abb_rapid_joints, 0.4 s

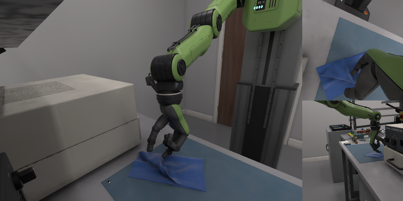R joints 60 -10 13 -68 -151, 676 -67 917, 63 -13 -77, -70 34 -63, 22, tips 15 21 124, 15 73 125, 6 43 74, -10 40 66. Torso joints 845. Camera 915 188 1182, -63 -71 -32, -73 68 -7
MoveAbsJ [59.6,-9.8,13.1,-67.7,-151.4], vmax, fine, tool0;
g_MoveTo 22.4;
Set_thumb [14.6,20.6,124.4];
Set_index [15.1,72.8,125.5];
Set_middle [6.4,43.3,73.9];
Set_ring [-10.2,40.0,65.6];
Set_torso [845.4];

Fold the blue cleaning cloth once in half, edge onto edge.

MoveAbsJ [60.7,-10.7,11.2,-66.1,-140.8], vmax, fine, tool0;
Set_thumb [14.7,20.9,124.4];
Set_index [15.1,72.5,125.4];
Set_middle [6.3,43.1,73.3];
Set_ring [-10.3,40.2,65.1];
